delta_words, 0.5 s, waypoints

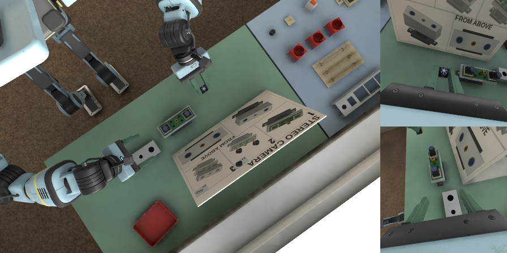R -154 894 -9, 55 75 38, 57 0 -82, 76. L 43 879 186, 40 72 -57, -82 0 -57, 23. Base. Camera 992, 0 100 7, 100 0 0

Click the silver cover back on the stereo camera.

R left 54 down 25 near 53 tipnear 1 tipleft 1 L right 0 close 22 B500500500
